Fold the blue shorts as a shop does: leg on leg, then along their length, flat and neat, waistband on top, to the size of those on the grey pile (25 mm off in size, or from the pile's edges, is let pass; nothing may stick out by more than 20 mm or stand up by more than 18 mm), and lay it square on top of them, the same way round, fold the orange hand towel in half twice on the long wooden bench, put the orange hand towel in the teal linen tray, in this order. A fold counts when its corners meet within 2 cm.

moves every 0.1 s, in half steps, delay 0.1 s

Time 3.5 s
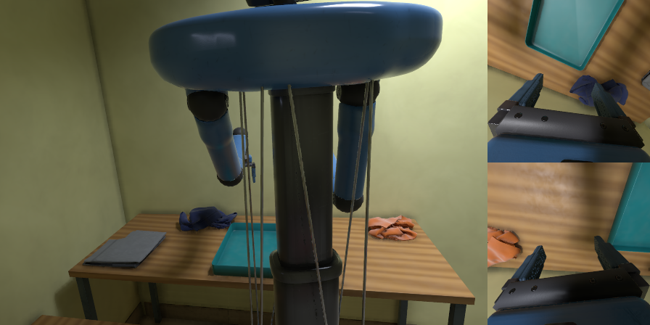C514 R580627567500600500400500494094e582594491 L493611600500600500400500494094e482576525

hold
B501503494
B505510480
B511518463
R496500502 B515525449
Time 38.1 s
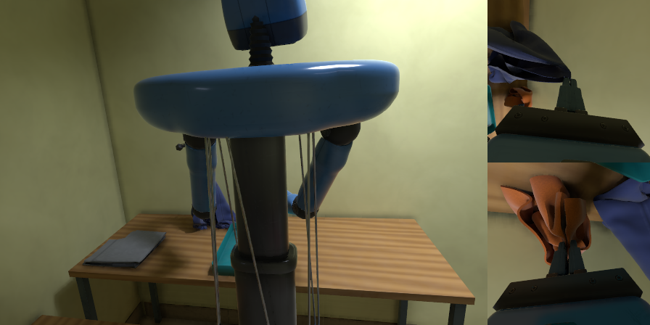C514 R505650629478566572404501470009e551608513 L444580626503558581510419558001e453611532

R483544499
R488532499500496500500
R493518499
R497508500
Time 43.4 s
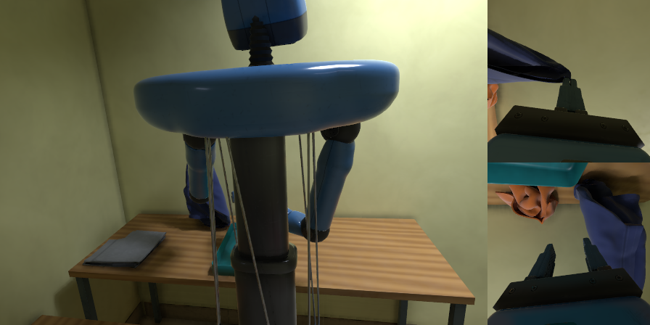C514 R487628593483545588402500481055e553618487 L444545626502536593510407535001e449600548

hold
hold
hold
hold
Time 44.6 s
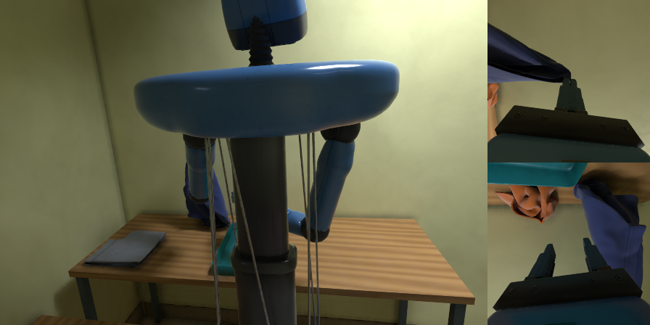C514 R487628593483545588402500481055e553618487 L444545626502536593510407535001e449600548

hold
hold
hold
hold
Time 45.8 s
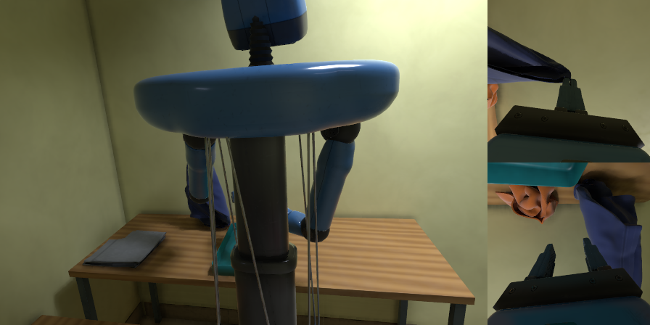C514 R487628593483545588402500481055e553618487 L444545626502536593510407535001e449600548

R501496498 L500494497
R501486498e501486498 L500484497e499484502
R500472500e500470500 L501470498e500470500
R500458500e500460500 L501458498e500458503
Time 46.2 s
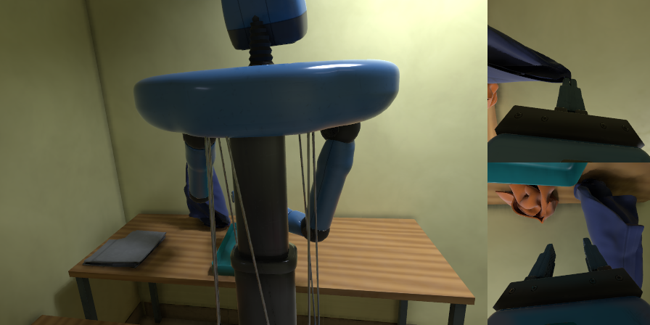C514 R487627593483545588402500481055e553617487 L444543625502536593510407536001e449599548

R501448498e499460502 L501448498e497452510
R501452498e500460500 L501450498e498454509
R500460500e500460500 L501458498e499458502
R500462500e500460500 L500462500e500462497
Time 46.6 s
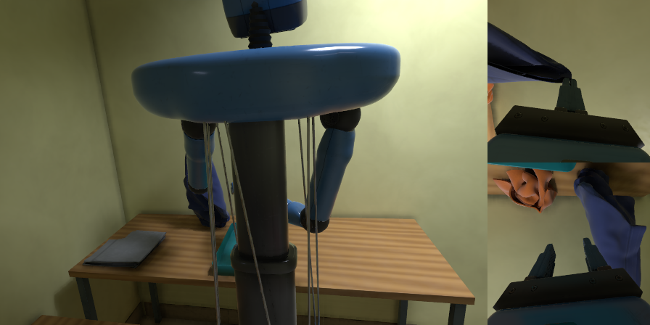C514 R487617593483545588402500481055e553608487 L444534625502536593510407535001e449589550

R500458500e500460500 L498458499e499458502
R501458498e500460500 L500458497e499460502
R501462498e501460498 L501460498e501462498
R501462498e501460498 L501460498e501460498
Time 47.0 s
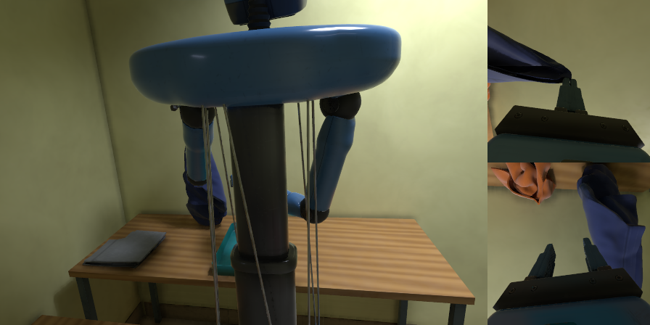C514 R487608593483545588402500481055e553599487 L444525626502536593510407536001e449580550

R501460498e500460500 L501460498e500460500
R500462500e500460500 L501462498e500462497
R498474499e501462498 L501472498e501470488
R498488499
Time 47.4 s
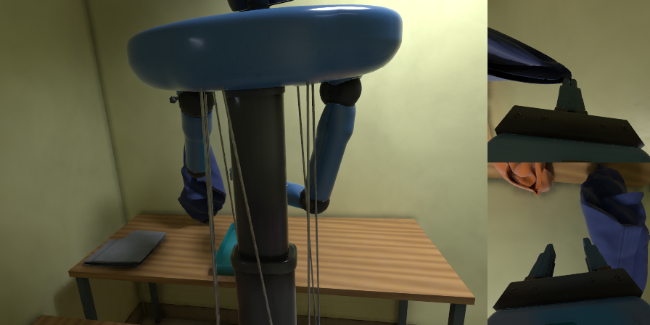C514 R487600593483545588402500481055e553590487 L444517626502536593510407536001e449572549

L498496499
hold
hold
hold
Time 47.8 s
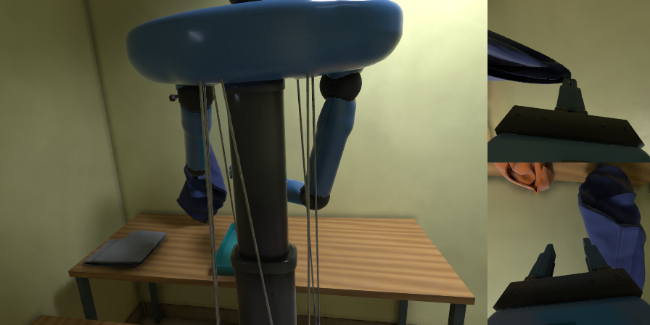C514 R487598593483545588402500481055e553588487 L444515625502536593510407536001e449570548

R501498498
hold
R501498498
hold
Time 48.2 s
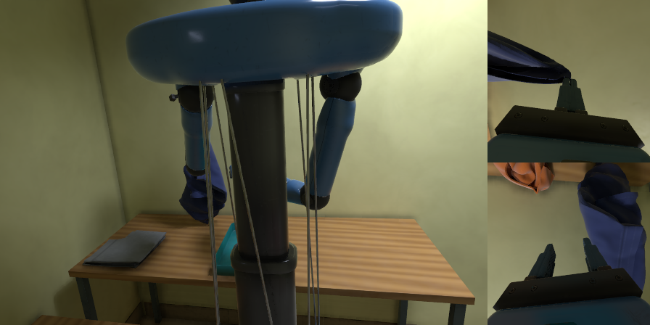C514 R487598593483545588402500481055e553588487 L444515626502536593510407536001e449570548

hold
L501498498
hold
hold
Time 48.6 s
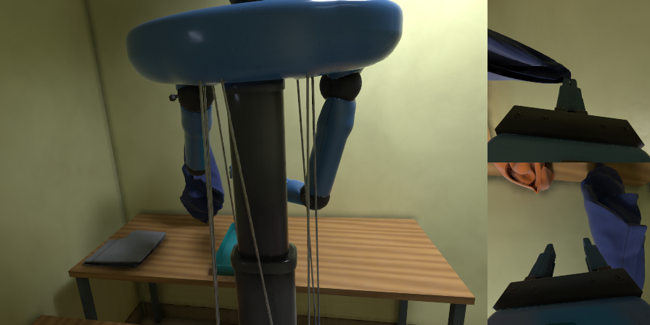C514 R487598593483545588402500481055e553588487 L444515626502536593510407535001e449570548

hold
hold
hold
hold
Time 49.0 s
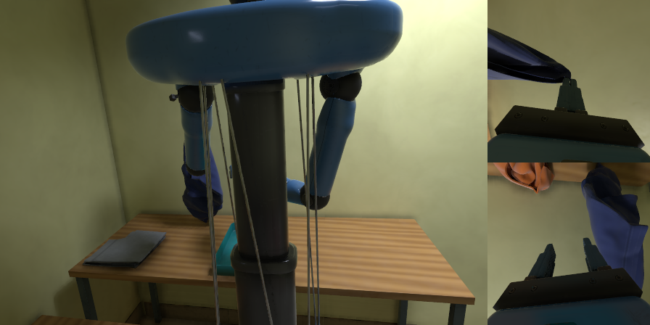C514 R487598593483545588402500481055e553588487 L444515625502536593510407535001e449570548

hold
hold
hold
hold
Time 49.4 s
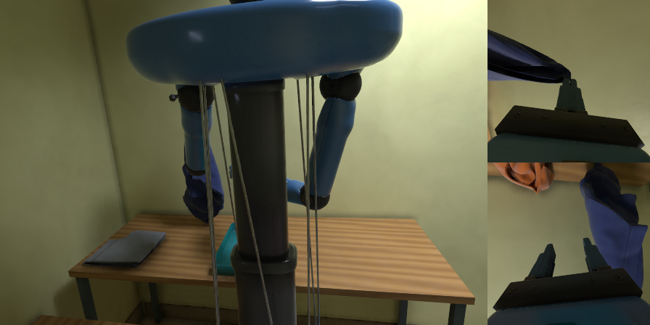C514 R487598593483545588402500481055e553588487 L444515626502536593510407536001e449570548

hold
hold
hold
hold
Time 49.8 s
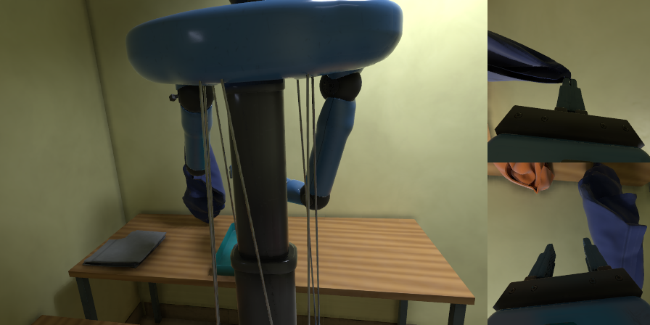C514 R487598593483545588402500481055e553588487 L444515625502536593510407536001e449570548

hold
hold
hold
hold
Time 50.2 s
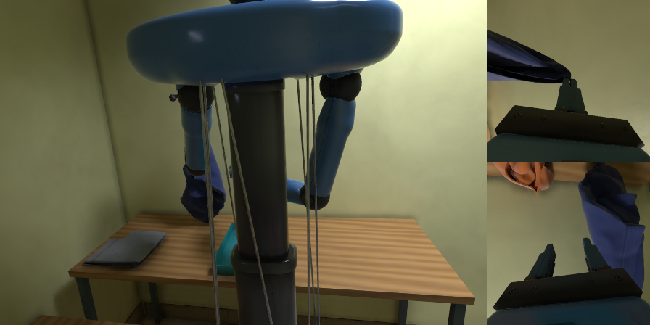C514 R487598593483545588402500481055e553588487 L444515626502536593510407536001e449570548

hold
hold
hold
hold
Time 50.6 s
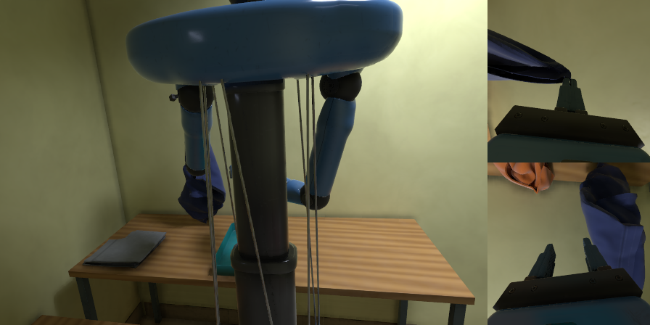C514 R487598593483545588402500481055e553588487 L444515625502536593510407535001e449570548

hold
hold
hold
hold
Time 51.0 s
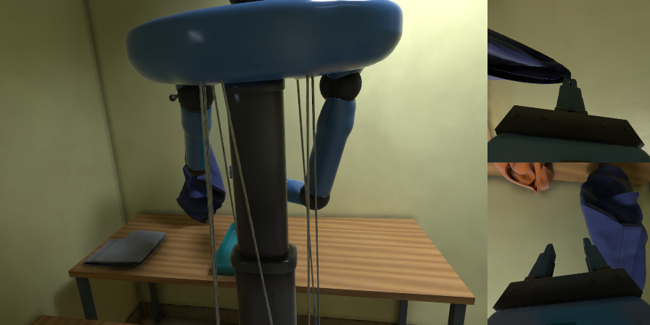C514 R487598593483545588402500481055e553588487 L444515626502536593510407535001e449570548

hold
hold
hold
hold
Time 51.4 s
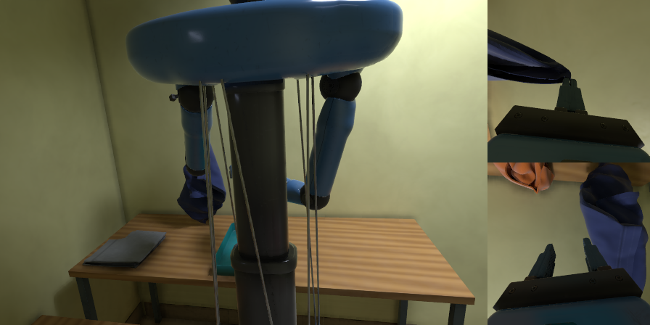C514 R487598593483545588402500481055e553588487 L444515625502536593510407535001e449570548

hold
hold
hold
hold
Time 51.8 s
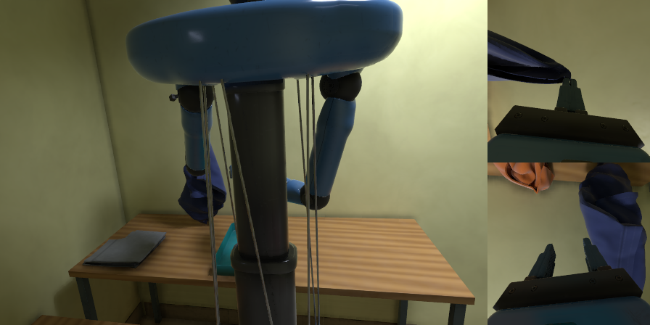C514 R487598593483545588402500481055e553588487 L444515625502536593510407535001e449570548

hold
hold
hold
R504498498500500500525 L501494498500500503500
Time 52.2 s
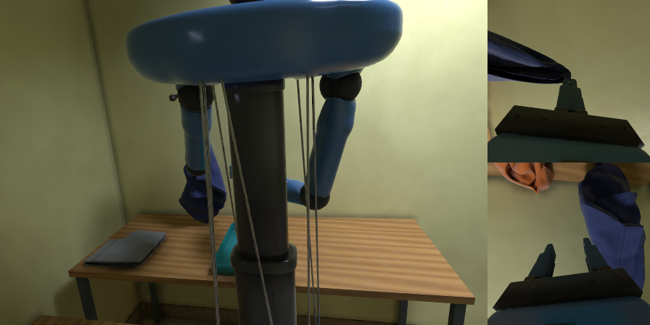C514 R487598593483545588402500481055e553588487 L444515625502536593510407536001e449570548

R511496496 L504490498502502504500
R519492492503498500500 L507482498504504508500
R526490490504496501500 L507476498506504515500
R533488488 L510470497506504518500
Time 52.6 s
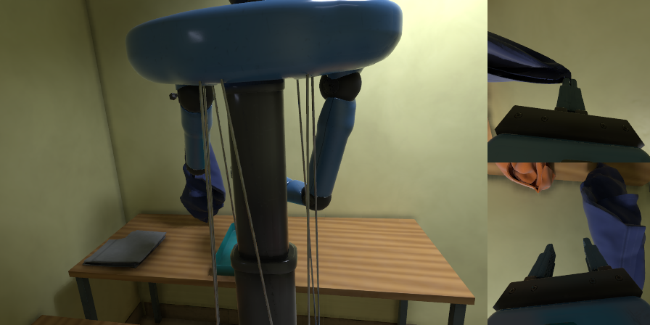C514 R489597593482544588402500480061e555588486 L445513626502535594513407534001e449569549

R538486487503496500500 L511468496508504519500
R540486485504496501500 L512466497508504519500
R540486485504496501500 L512466497507504521500
R538486487503496500500 L511468499507506521500
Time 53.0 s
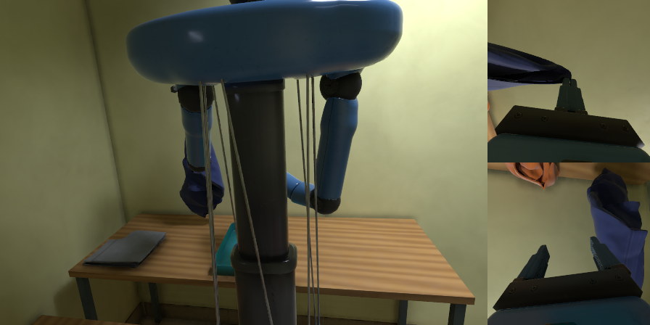C514 R497594590479542588403500477080e561590480 L447507625501530595527408529001e450567552

R538488487502496501500 L511466499508506519500
R538488487503496502500 L514466498508506519500
R540488485504498501500 L515468497508504519500
R540486485504498501500 L514466495508504519500
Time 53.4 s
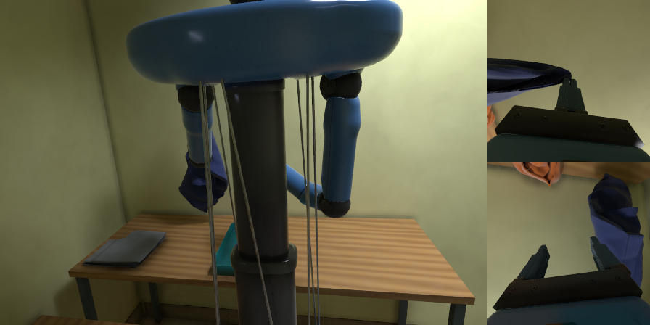C514 R506592587476540589403500474080e567590474 L450500625500526597542412523001e452564556

R538484487504496501500 L515464497507506521500
R538486487503496500500 L515464497507506521500
R537488486503496500500 L512468497508504519500
R537486486504496501500 L510466497508504519500
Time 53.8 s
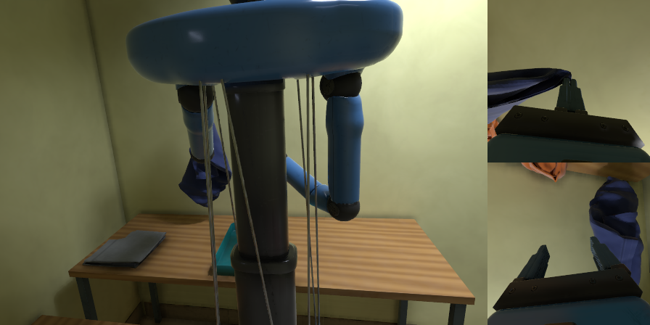C514 R513589584474537589404500472080e572590468 L453493625501522598554418518001e454560560

R538486487 L510466497508506519500
R534486489503498502500 L510470497506506518500
R527488491504496501500 L510476497506504515500
R521492493 L507482498506502512500
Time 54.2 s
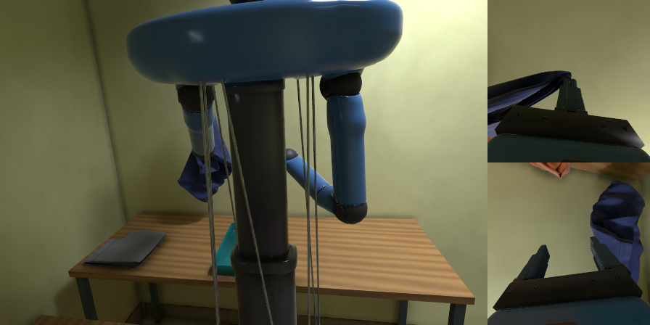C514 R521586582471535589405500469080e574590461 L455487624502517599565425512001e455556563

R512494494 L504488498
R505498497
L501496498502502501500
R500498500
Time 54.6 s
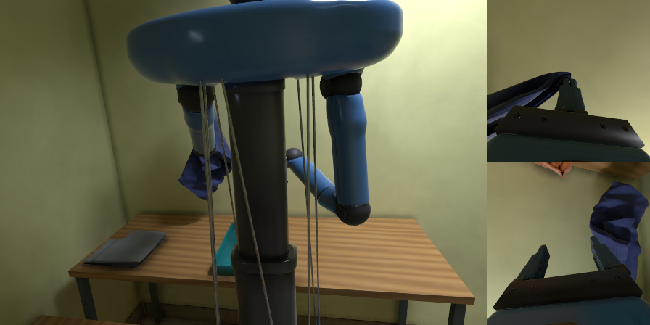C514 R525585580470534589405500468080e575589459 L456484624502514599571430509001e455555564

L498498499
hold
hold
hold
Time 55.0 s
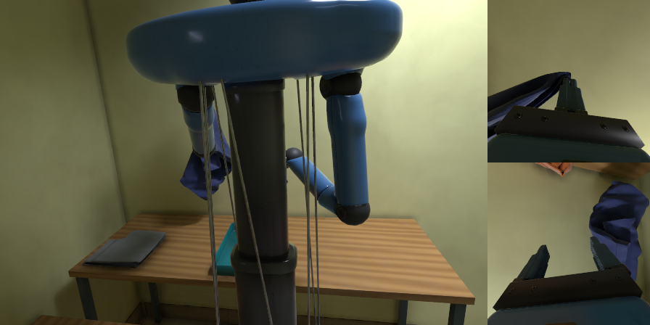C514 R525585580470534589405500468080e575589459 L456484624503514599571430508001e455555564

hold
L500496497
hold
L501498498
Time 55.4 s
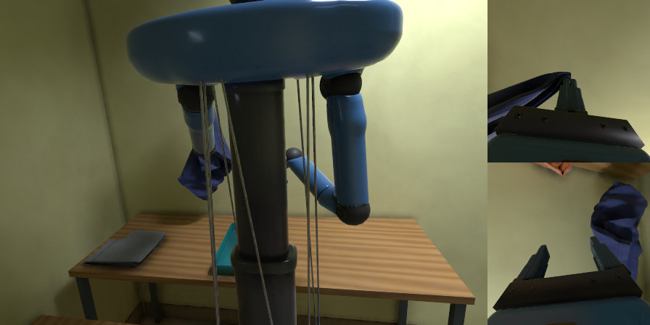C514 R525585580470534589405500468080e575589459 L456483624503514599571430508001e455555564

hold
hold
hold
hold
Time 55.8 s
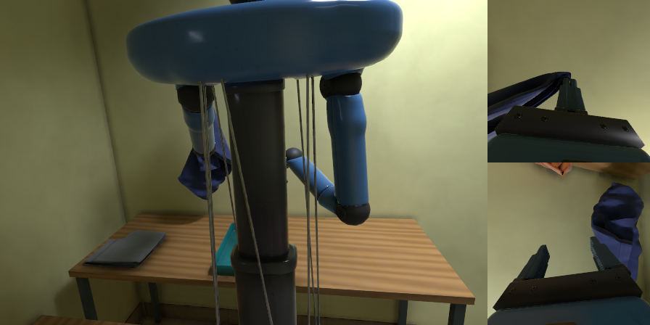C514 R525585580470534589405500468080e575589459 L456483624503514599571430508001e455555564

L500498497
hold
hold
hold
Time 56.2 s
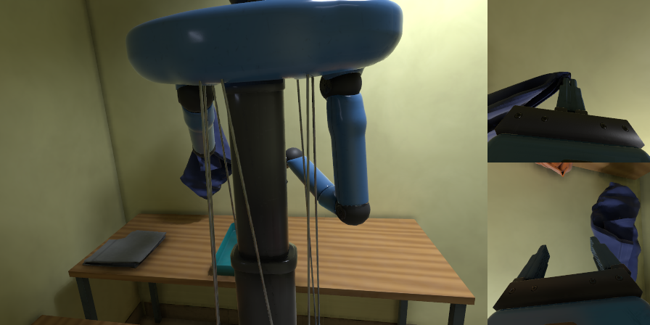C514 R525585580470534589405500468080e575589459 L456483624503514599571430508001e455555564

hold
hold
hold
hold
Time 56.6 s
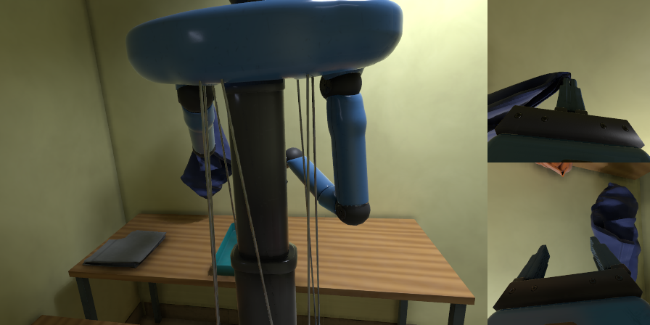C514 R525585580470534589405500468080e575589459 L456483624503514599571430508001e455555564

hold
hold
hold
hold
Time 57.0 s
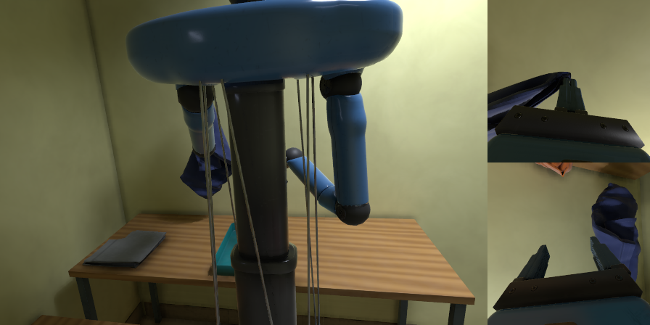C514 R525585580470534589405500468080e575589459 L456483624503514599571430508001e455555564

hold
hold
hold
hold
